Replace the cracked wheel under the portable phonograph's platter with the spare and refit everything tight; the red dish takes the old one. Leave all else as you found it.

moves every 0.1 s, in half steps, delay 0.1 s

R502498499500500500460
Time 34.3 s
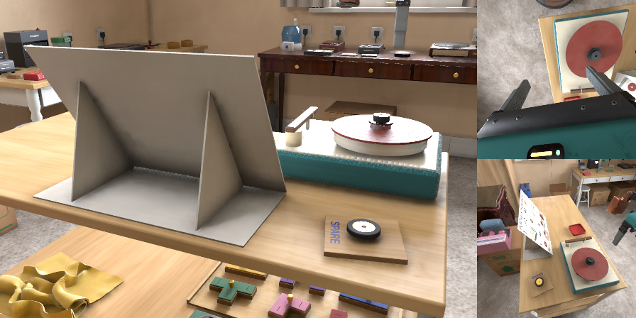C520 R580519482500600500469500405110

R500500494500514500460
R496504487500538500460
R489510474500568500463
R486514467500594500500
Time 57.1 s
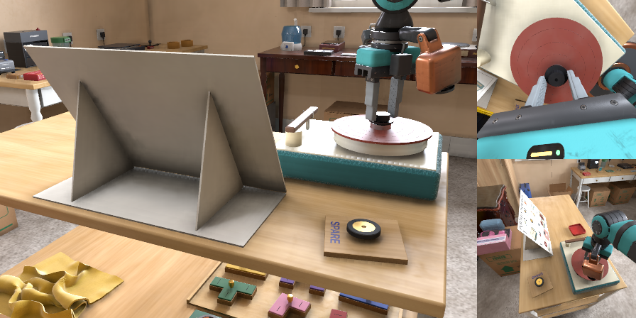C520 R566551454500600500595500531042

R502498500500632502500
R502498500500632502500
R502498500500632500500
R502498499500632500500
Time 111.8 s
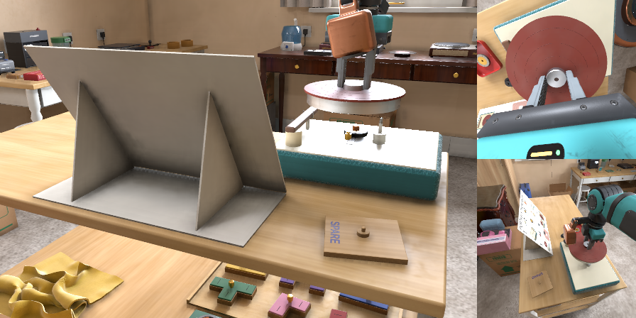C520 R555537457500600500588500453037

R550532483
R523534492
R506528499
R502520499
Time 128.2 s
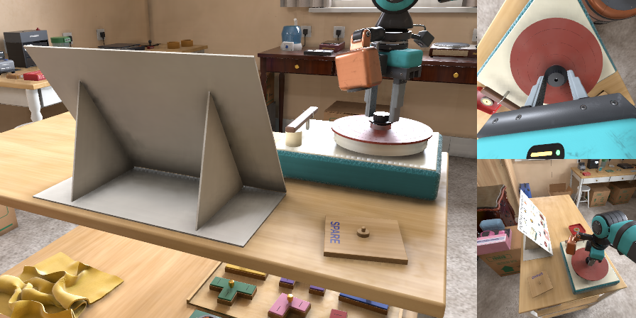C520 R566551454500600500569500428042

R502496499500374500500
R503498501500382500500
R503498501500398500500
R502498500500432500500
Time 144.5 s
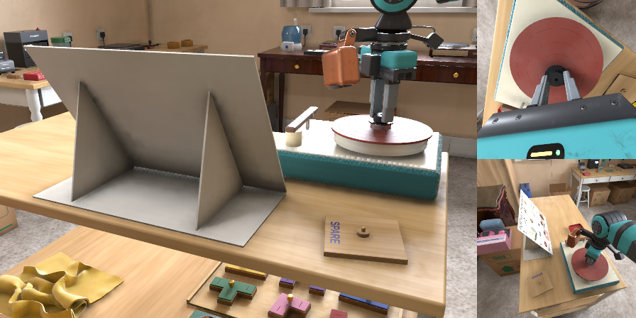C520 R566552454501600500520500402028

R502498498502630500500
R502498498500632500500
R504498498500632500500
R503498498500630500500
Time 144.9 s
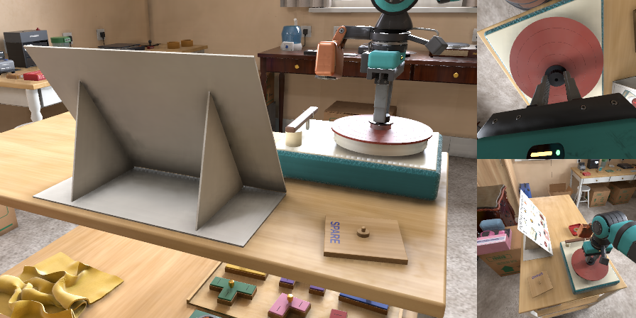C520 R566552454500600500444500417028

R503498497500630500500
R502498497500628500500
R502498496500620500500
R502498498500604500500
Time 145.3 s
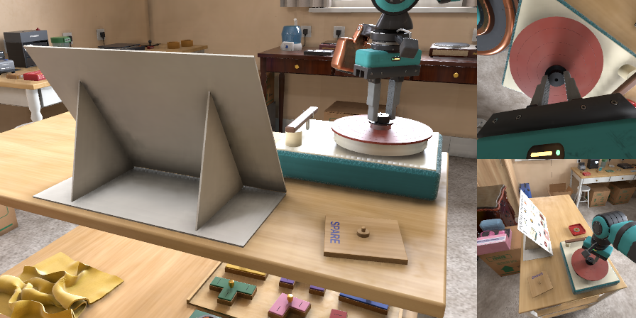C520 R566552454500600500402500481028

R502498498500570500500
hold
R502498500500512500500
hold
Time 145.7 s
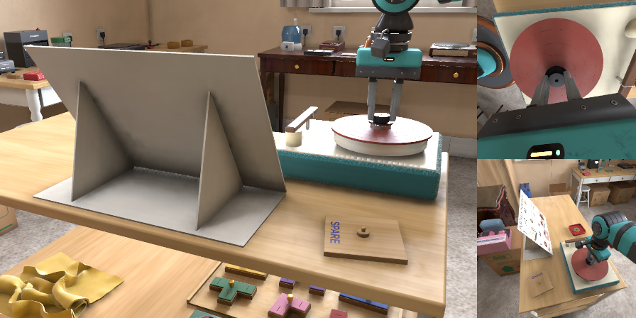C520 R566552454500600500404500528028

hold
R502498499500518500500
R502498499500532500500
R502498499500530500500
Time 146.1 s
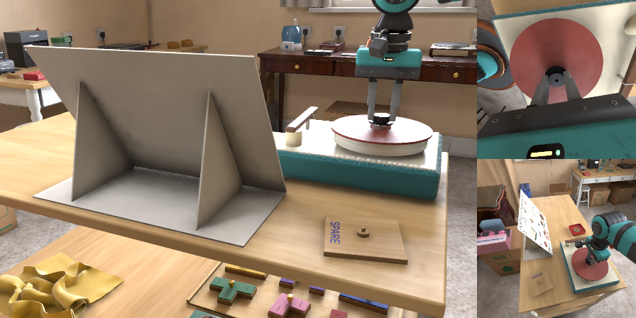C520 R566552454500600500405500532029

R502498499500518500500
hold
hold
hold
R503498501500502500517
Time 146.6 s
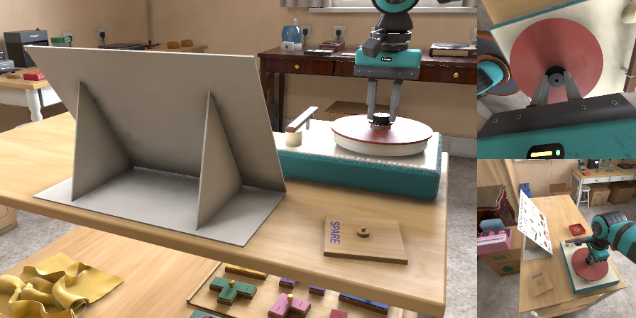C520 R566552454500600500409500542029

hold
hold
hold
hold
hold
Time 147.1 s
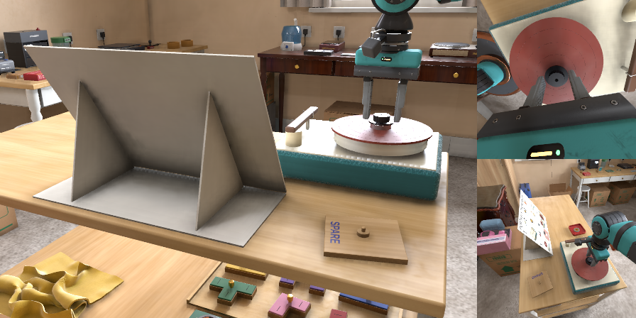C520 R566552454500600500409500542046

R502492499
R502484499
R502476499
R502470499500500500540
R502450499500500500540
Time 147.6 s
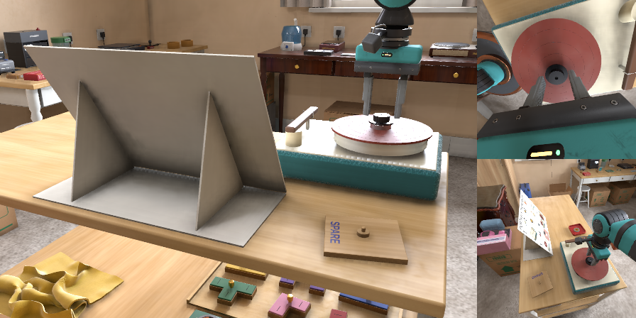C520 R566549454500600500409500542047

R502424499500500500540
R502398499500500500530
R502388499
R502402499
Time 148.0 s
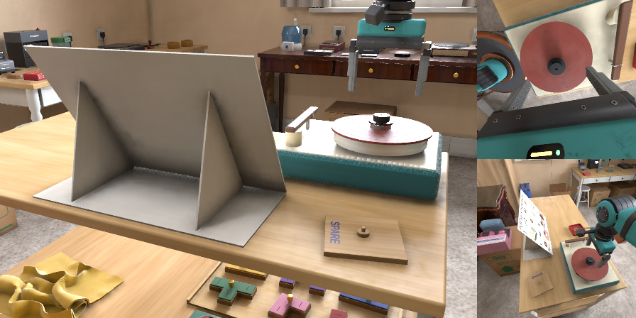C520 R566534454500600501410500543110

R502424499
R502456499
hold
hold
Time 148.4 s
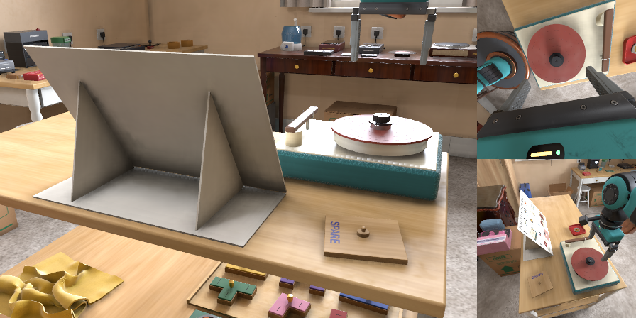C520 R566524454500600501409500543110

hold
hold
hold
hold
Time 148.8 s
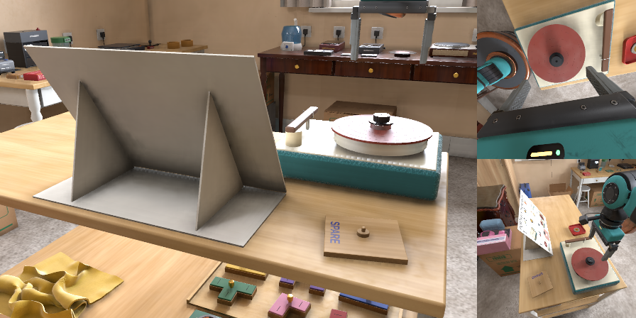C520 R566524454500600500409500543110

hold
hold
hold
hold
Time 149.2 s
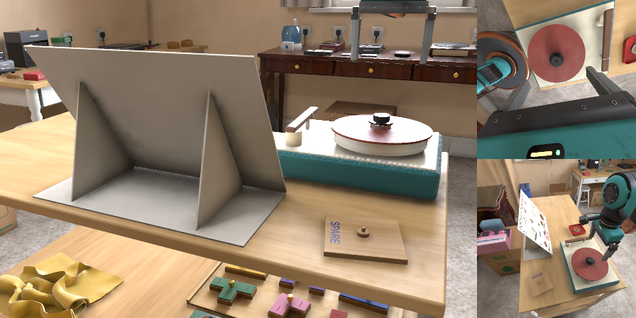C520 R566524454500600500409500543110

done
